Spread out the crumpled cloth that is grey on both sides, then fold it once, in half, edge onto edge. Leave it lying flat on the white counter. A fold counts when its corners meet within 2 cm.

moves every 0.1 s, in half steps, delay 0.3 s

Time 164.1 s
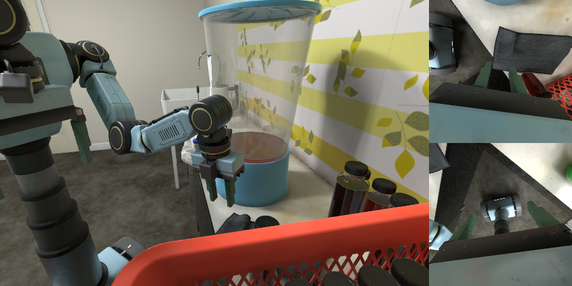C523 R432538323500600500445500416110e374493276 L502581356511599501583491445038e437551395

L502564514515498500500
L500550508508498500500
L501534502
L500522500
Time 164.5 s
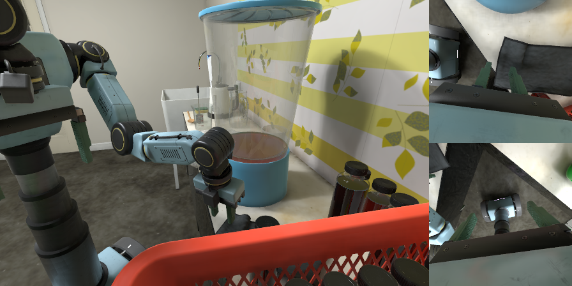C523 R432538323500600500445500416110e374493276 L503597360511598516584500446038e438551397

L500514500
L500508500
hold
hold
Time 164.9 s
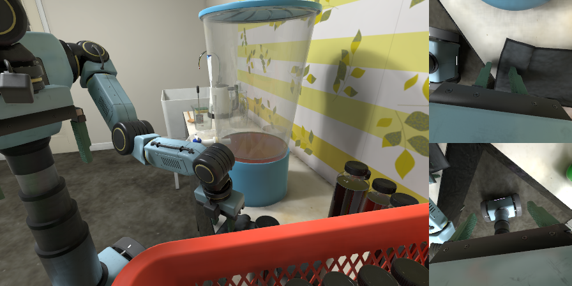C523 R432538323500600500445500416110e374493276 L503602360511598518584500446038e438551397

L498504501500500500462
hold
hold
hold
hold
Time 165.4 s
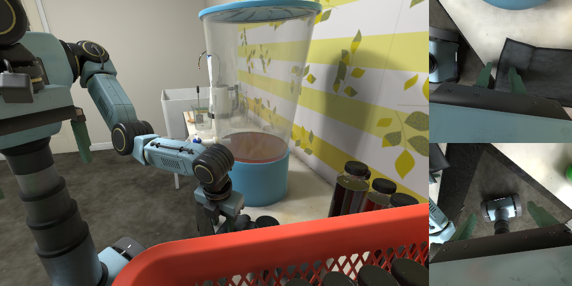C523 R432538323500600500445500416110e374493276 L503602360512598517584499446022e438552397

hold
hold
L500496500
L501488498499500498500
L506472492496500495500
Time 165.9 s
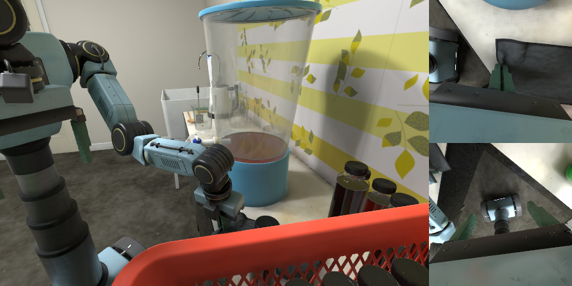C523 R432538323500600500445500416110e374493276 L503602360512598517584499446004e438552397

L507456490496500493500
L511442487495500491500
L515434485492500488500
L517432485489500482500
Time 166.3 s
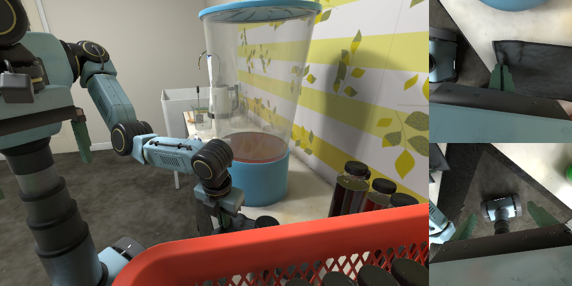C523 R432538323500600500445500416110e374493276 L504597359515598515584496446004e437552396

L517436487488500479500
L515444487487502477500e491512507
L514454490487502477500
L512466492489500482500
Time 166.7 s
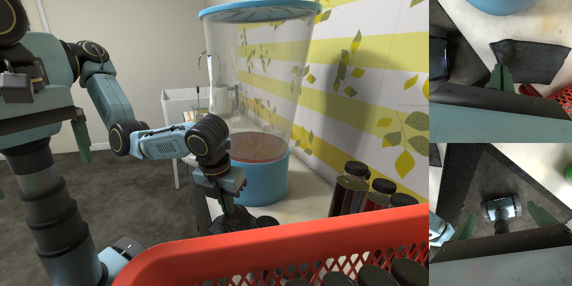C523 R432538323500600500445500416110e374493276 L507582356526596508583481447004e436552395

L509478495493500490500
L503490497496500495500
hold
L500500500
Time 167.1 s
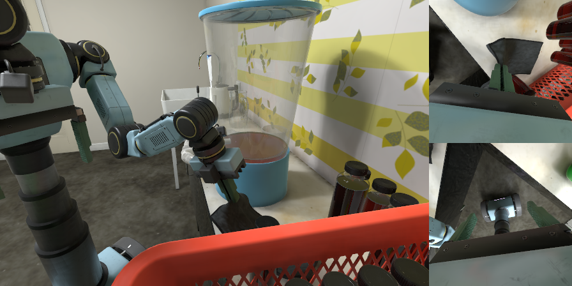C523 R432538323500600500445500416110e374493276 L509574354538592500579467449004e434554397

hold
hold
L508488498498500494500
L517472495495500489500
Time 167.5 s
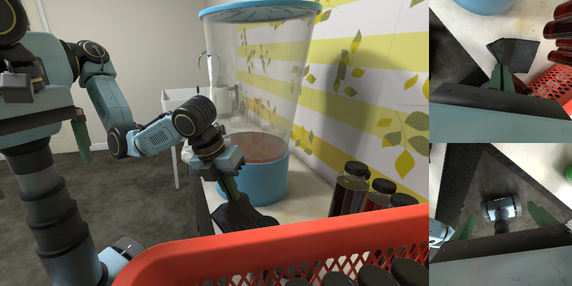C523 R432538323500600500445500416110e374493276 L509574354539592499579466449004e434554397

L530448489491500484500
L544428486487500477500
L553412483485500471500
L557406482484500467500
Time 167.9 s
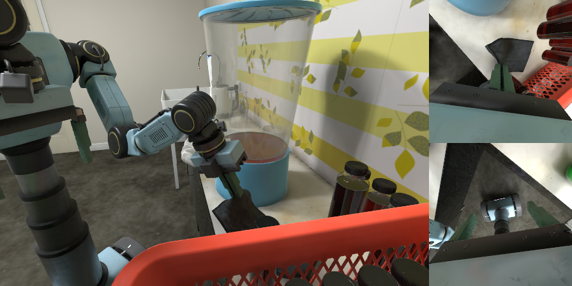C523 R432538323500600500445500416110e374493276 L513568353545589496576459450004e435553396

L561408481482500466500
L562418478481498468500
L566428475481498468500
L569438472481498468500
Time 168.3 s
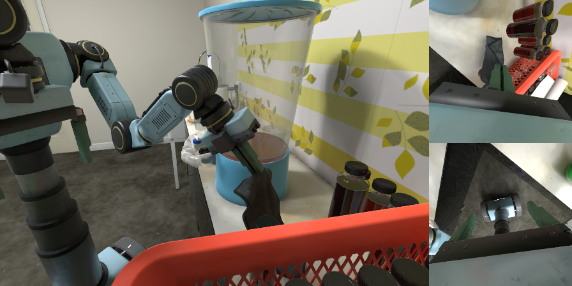C523 R432538323500600500445500416110e374493276 L525548349564576486565437457003e440548395

L576462466484498471500e531472506
L582482460485500475500
L587502455488500479500
L584512453488500480500
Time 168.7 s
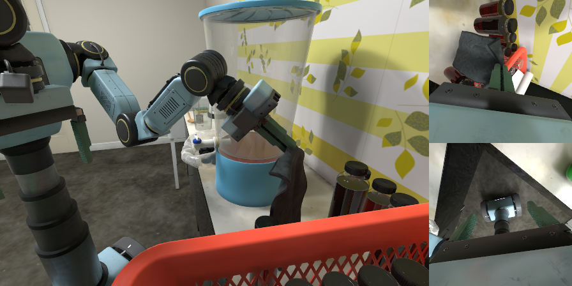C523 R432538323500600500445500416110e374493276 L539535342579558478550420468003e445541395

L566522462491500484500
L543530477493500490500
L505540496
L466548518501502502500
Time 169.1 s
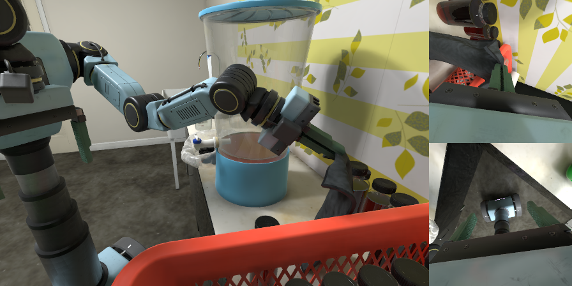C523 R432538323500600500445500416110e374493276 L556536332586545474539411475003e453529394

L435556535504500507500
L419554546507500510500
L412556548508500512500
L412556548508500512500e438582532
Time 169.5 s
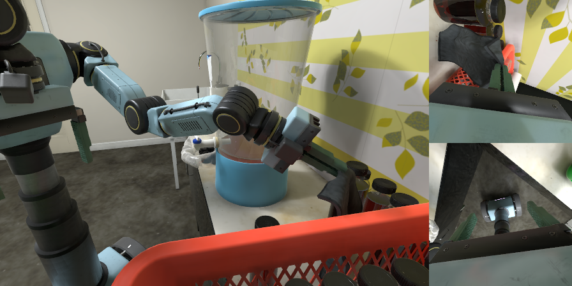C523 R432538323500600500445500416110e374493276 L551546335585545474539411475003e448540396

L416560547508498512500e441570533
L418564548508498512500
L421568545507498510500
L427572542507498510500
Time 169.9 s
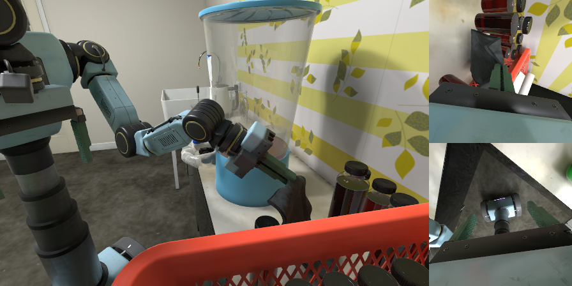C523 R432538323500600500445500416110e374493276 L533558347581553477546416471003e435558403

L432574538507500510500
L439574534507500509500
L446572530504500507500e452530535
L454570528504498507500
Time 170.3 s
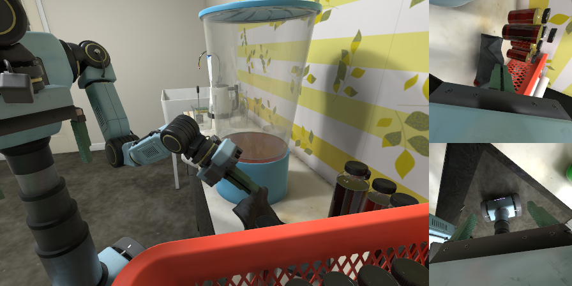C523 R432538323500600500445500416110e374493276 L518572356578560480552421467003e421569410

L463566523504498505500
L469560517504500505500
L475552513
L482544511
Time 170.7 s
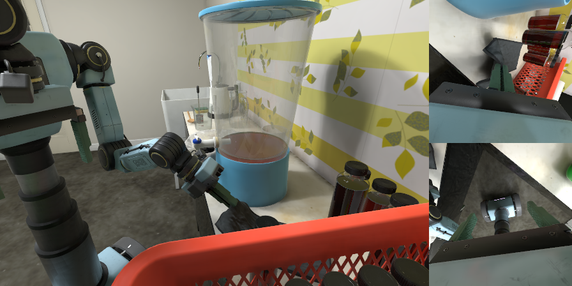C523 R432538323500600500445500416110e374493276 L508587362575563482556424465003e411575417

L488532508
L493520504500500500521
L497508503
L499504502
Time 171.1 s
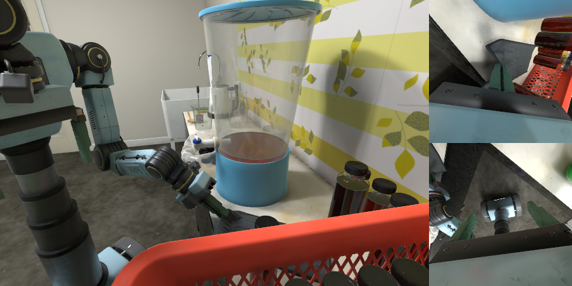C523 R432538323500600500445500416110e374493276 L504597365574565483557426465003e406577420

hold
hold
L496496501
L491492505
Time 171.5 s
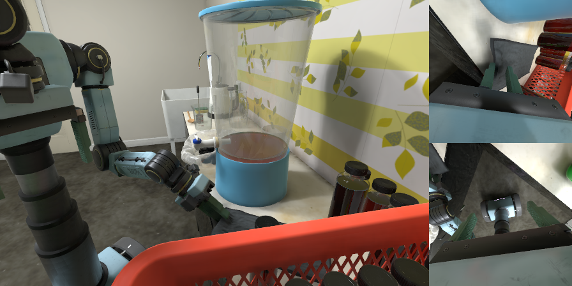C523 R432538323500600500445500416110e374493276 L503598365574565483557425465024e405577421

L485484506501500504500
L481476507502500506500e497502503
L483466505505500511500
L486460502511500516500
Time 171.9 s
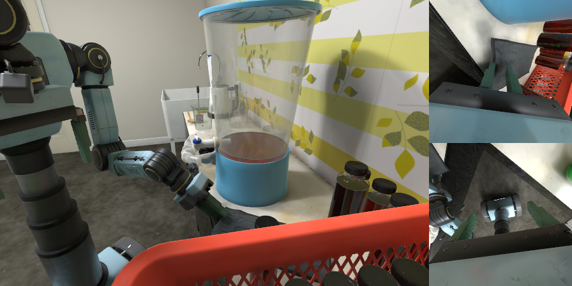C523 R432538323500600500445500416110e374493276 L502596366574565483557426464024e404577421

L494456493512500521500
L501458487514502527503
L508460483513502532500
L509464481509504533504
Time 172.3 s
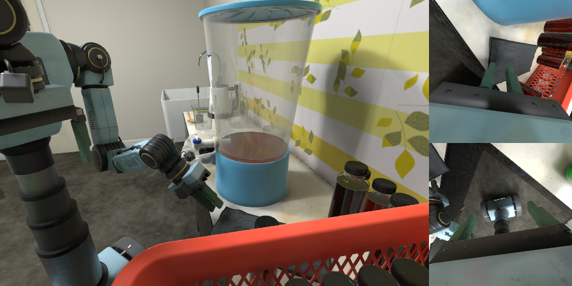C523 R432538323500600500445500416110e374493276 L499588366566574487565435460024e407575417

L509468481505506534500
L509472481504508534504
L511474480504508534500
L511476480503508532503
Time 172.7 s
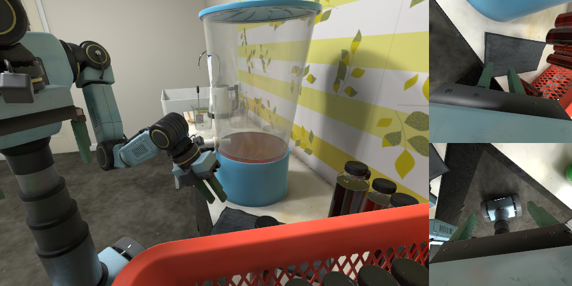C523 R432538323500600500445500416110e374493276 L500581363546588492576456453032e420567405

L510476483500506531500
L508478485501506527500
L507482488502504520500
L504488493500502515500
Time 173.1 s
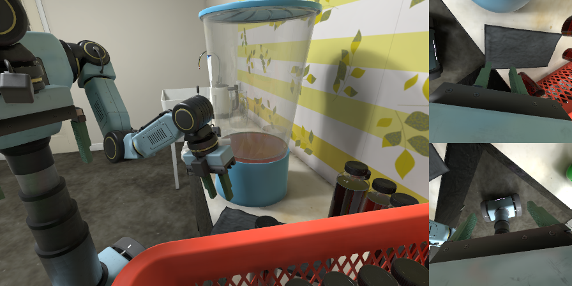C523 R432538323500600500445500416110e374493276 L502576358523597492582476447039e432556397

L503494497
hold
L500500500500500500500
hold
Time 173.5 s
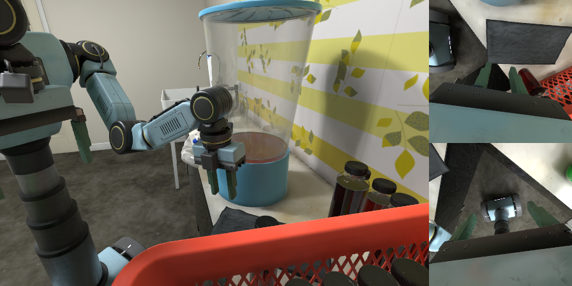C523 R432538323500600500445500416110e374493276 L503573356512599492582486445039e438549395

hold
L499508502502500499500
L498518507504496501500
L494536514507492504500
L490554522512488505500
L487570529516486506500
L488578530516486506500
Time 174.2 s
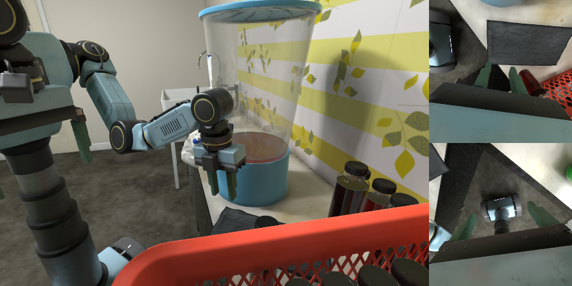C523 R432538323500600500445500416110e374493276 L503576357511599495584488447039e437551396

L489576526514486504500
L491566519511490503500
L495552512507494502500
L498538507
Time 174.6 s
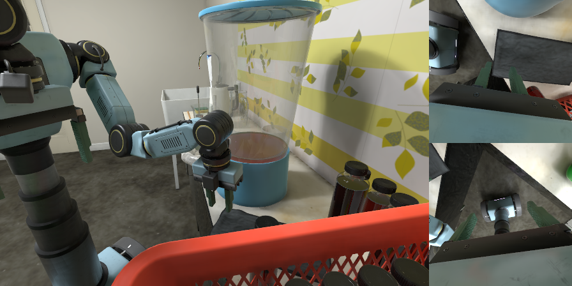C523 R432538323500600500445500416110e374493276 L501591363507600507589497455039e435555398

L499526502
L500516500
L500508500
hold
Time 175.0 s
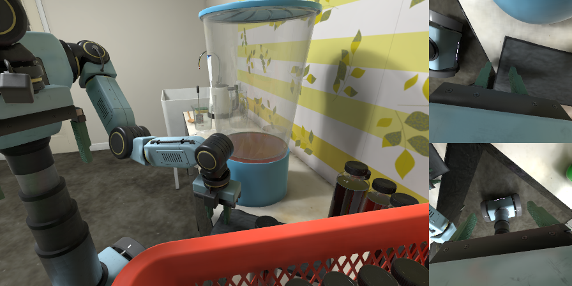C523 R432538323500600500445500416110e374493276 L500601365505599511591500458039e434556399

hold
L500504500500500500462
hold
hold
hold
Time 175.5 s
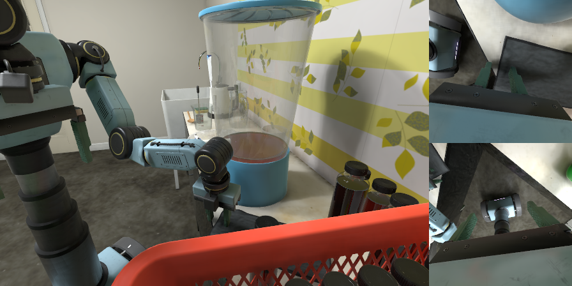C523 R432538323500600500445500416110e374493276 L500603365505599511591500458038e434556399

hold
hold
L498500501
L496492499
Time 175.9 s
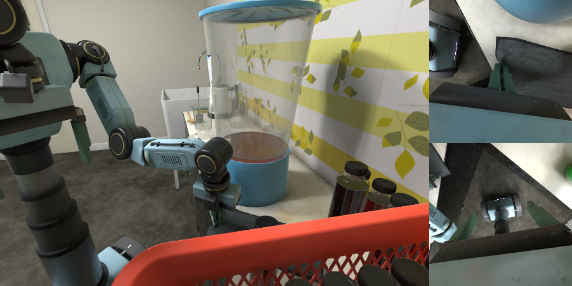C523 R432538323500600500445500416110e374493276 L500603365506599511591499458004e434556399

L496480499e503500503
L495462497
L495446497
L491434496499500498500
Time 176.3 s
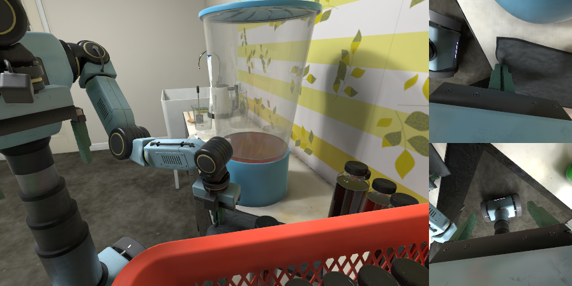C523 R432538323500600500445500416110e374493276 L499602365505599511591500458004e434556400

L491428498498500494500
L491428498497500490500
L498432499494500487500
L510440493490500480500
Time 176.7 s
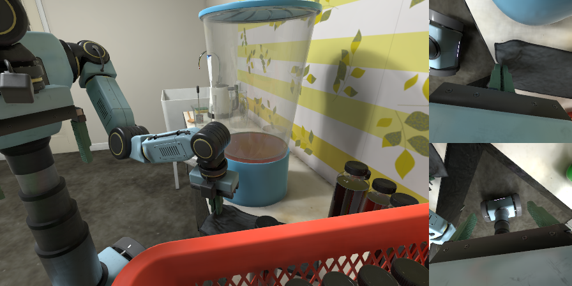C523 R432538323500600500445500416110e374493276 L498589365507599510591498458004e433556398

L525450487489500476500e493498491
L539466483491500476500
L543478482492500477500
L535488486493500483500
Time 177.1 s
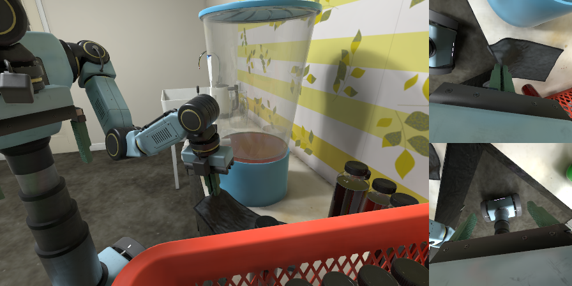C523 R432538323500600500445500416110e374493276 L499575364519598504590484459004e431556397

L524492491495500489500
hold
hold
hold
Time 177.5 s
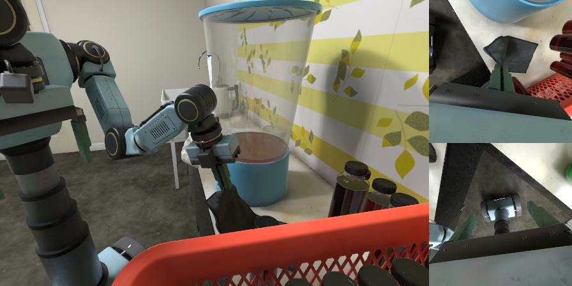C523 R432538323500600500445500416110e374493276 L506571360532595499587470460004e433554396

hold
hold
L510504497498500494500
L519508493495500491500
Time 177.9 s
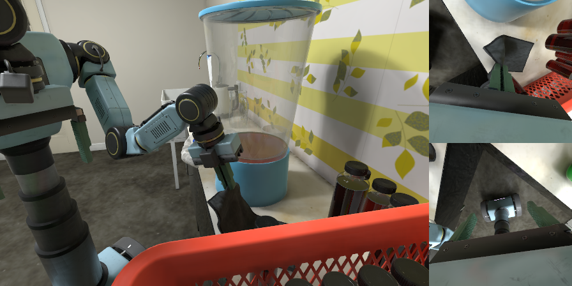C523 R432538323500600500445500416110e374493276 L507570360533594498586469461004e433554396

L534516486493500483500
L549522482492500477500
L559528479488500472500
L564532476487502470500
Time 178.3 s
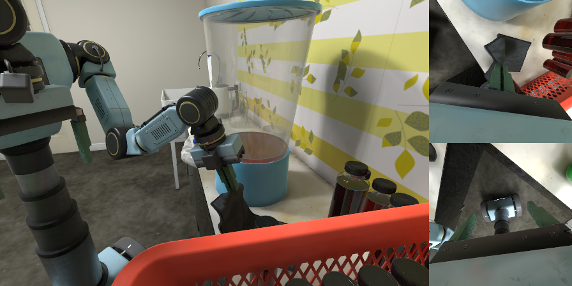C523 R432538323500600500445500416110e374493276 L511572358539592495584462462004e433555397

L564538476488502472500
L562542476489500474500
L556548478490500478500
L549550482493500481500
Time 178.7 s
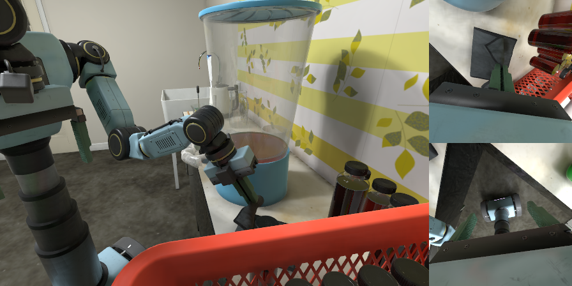C523 R432538323500600500445500416110e374493276 L524578353556582488575444465003e434557400

L540548487494500485500
L528546488495500491500
L519540493496500495500
L512534497
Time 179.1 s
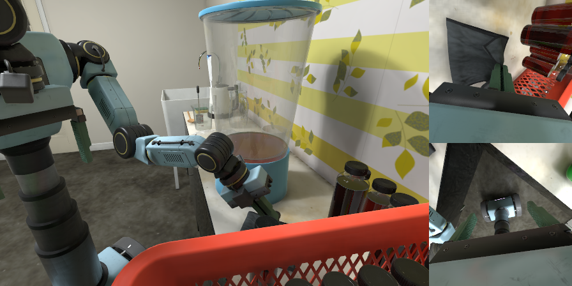C523 R432538323500600500445500416110e374493276 L534589349566573484567432469003e437555401

L504526499
L502514499
L500506500
hold
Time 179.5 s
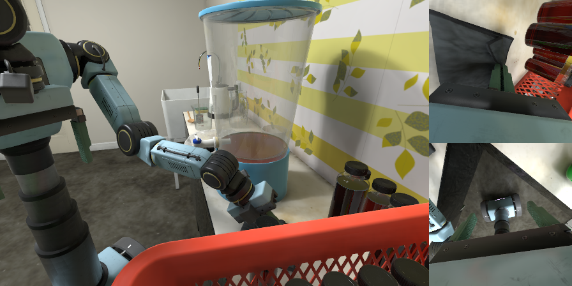C523 R432538323500600500445500416110e374493276 L537596347568572482566431470003e439554401

hold
L499500498500500500527
hold
hold
hold
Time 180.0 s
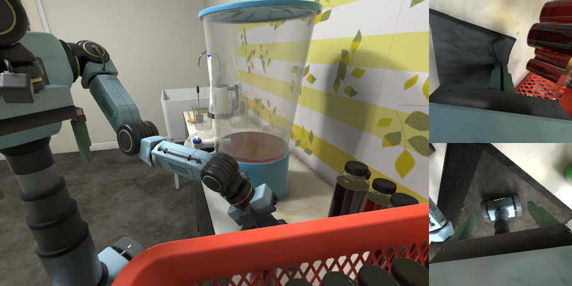C523 R432538323500600500445500416110e374493276 L537597347568572482566431470007e440553401

hold
hold
L502500499
L508496500
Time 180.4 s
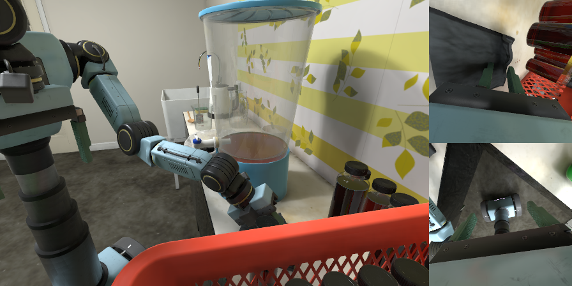C523 R432538323500600500445500416110e374493276 L537597347568571482565430470030e440553401

L516488498
L522478496
L517462495501500504500
L505450495504500507500
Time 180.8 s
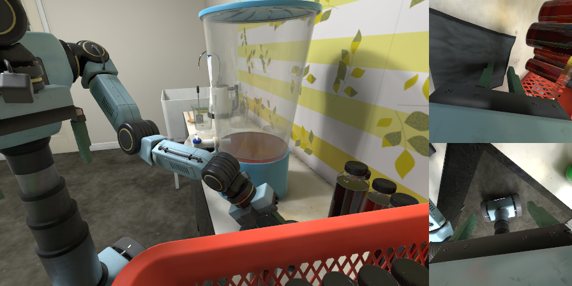C523 R432538323500600500445500416110e374493276 L539596347568572482566431470030e441552401

L486438494503504510508
L462434496502508516500
L441436496504514522514
L426438494505518526500e483508492
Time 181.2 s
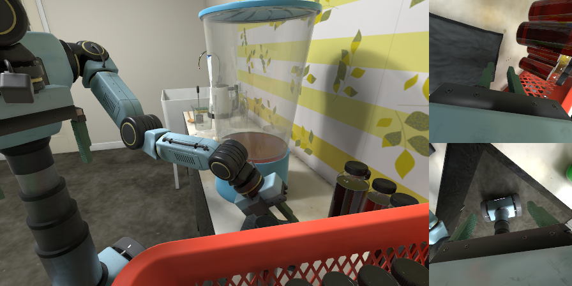C523 R432538323500600500445500416110e374493276 L540585346564575483568434468037e443548399

L419444494504520528511
L422448495504520528500
L435458498502518522504
L455470496502512516500
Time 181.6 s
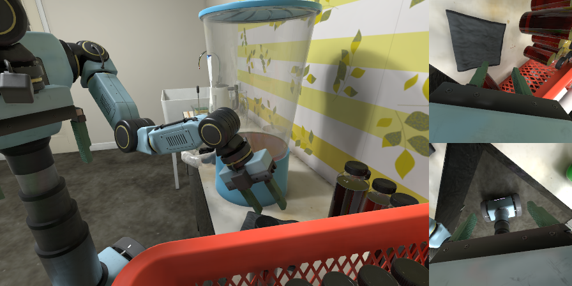C523 R432538323500600500445500416110e374493276 L525572346548585479574447458062e439550397

L475486499503506510500
hold
L498500501
L500500500
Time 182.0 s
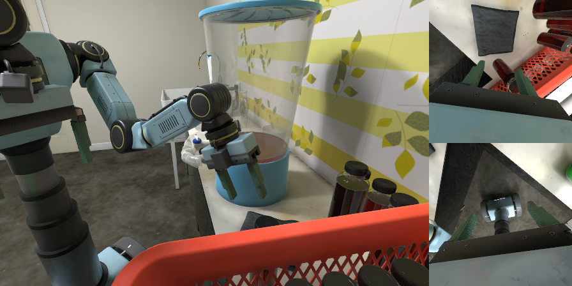C523 R432538323500600500445500416110e374493276 L515565345536590477575457450066e438549395

hold
hold
hold
hold
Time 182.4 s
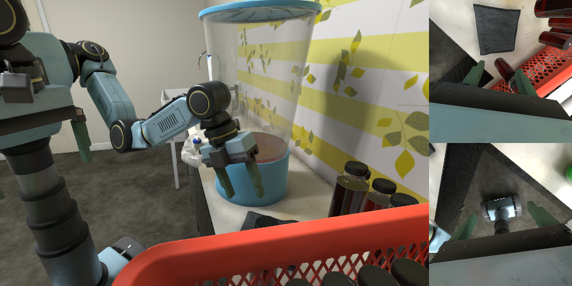C523 R432538323500600500445500416110e374493276 L514565345535591477575458449066e438549395

hold
hold
hold
hold
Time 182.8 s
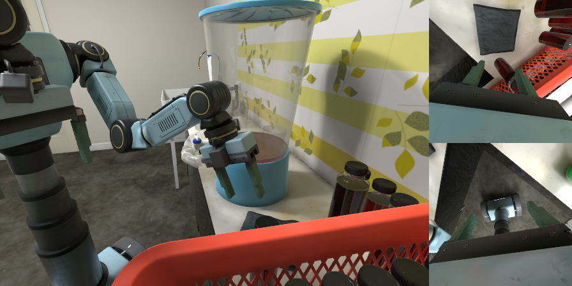C523 R432538323500600500445500416110e374493276 L514565345535591477575458449066e438549395

done
